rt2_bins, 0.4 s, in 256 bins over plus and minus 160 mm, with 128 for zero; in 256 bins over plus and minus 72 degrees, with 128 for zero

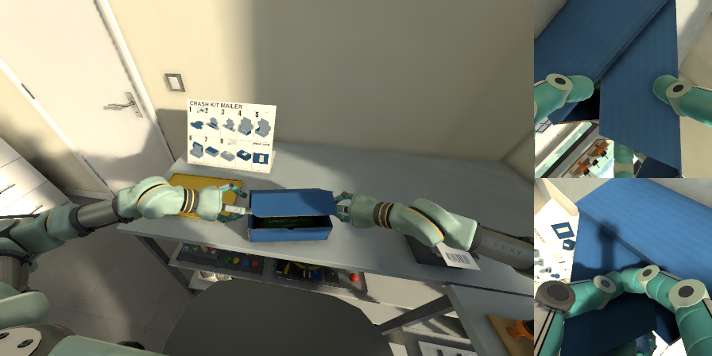R 496 -120 963, 54 63 -56, -84 37 -40, 1, tips 0 -5 145, 7 1 145, -10 8 147. L 440 142 972, 46 -69 -56, 88 27 40, 57, tips 0 35 147, 30 -17 147, -35 -20 148. Base. Head 9 42. Camera 107 14 1406, 73 12 -67, 16 -99 0

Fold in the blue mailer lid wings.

0 128 128 128 128 128 128 205 128 128 128 128 128 128 128 128 128 125 156 137 128 128 121 134 128 133 128 132 126 128 125 126 128 128 128 128 128 128
